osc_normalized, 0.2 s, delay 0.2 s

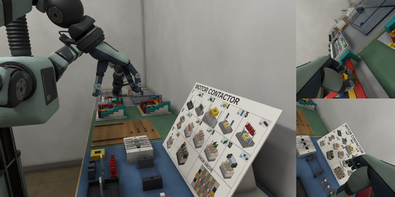R 369 -294 304, -1 0 -100, 95 30 -1, 81, tips 13 -10 103, 18 89 104, 3 90 105, -11 90 102. L 384 532 78, 0 0 -100, 21 -98 0, 9, tips 13 -24 105, 13 -55 106, 5 -36 62, -8 -34 55. Base. Camera 367 -780 394, 16 96 -23, 98 -17 -4

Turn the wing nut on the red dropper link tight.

[0.000, 0.000, 0.000, 0.000, 0.000, 0.000, -1.00, 0.000, 0.000, 0.000, 0.000, 0.000, 0.000, 0.000, 0.000, 0.000, 0.000, 0.000, 0.000, 0.000, 0.000, 0.000, 0.000, 0.000, 0.000, 0.86, -0.001, -0.031, 0.000, -0.001, 0.030, -0.001, 0.000, 0.000, 0.000, 0.000, 0.000, 0.000, 0.000, 0.000, 0.000]
